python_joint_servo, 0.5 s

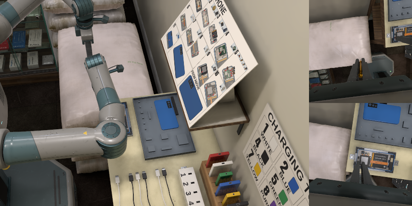R joints 87 8 -90 106 -103 92 -82, 536 70 44, 17 0 -98, -1 -100 0, 7. L joints 88 58 -74 127 98 -103 69, 474 293 142, 0 0 -100, 0 -100 0, 10. Torso joints 629. Base. Camera 474 -846 1219, 17 59 -79, 98 -21 5
right.servo_j([1.516, 0.146, -1.575, 1.847, -1.802, 1.598, -1.430])
right.gripper.move(0.007)
left.servo_j([1.540, 1.013, -1.283, 2.209, 1.713, -1.789, 1.212])
left.gripper.move(0.010)
torso.move(0.629)
base.move(0.000, 0.000, 0.000)

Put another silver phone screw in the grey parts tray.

right.servo_j([1.499, 0.142, -1.590, 1.844, -1.823, 1.587, -1.426])
right.gripper.move(0.008)
left.gripper.move(0.000)
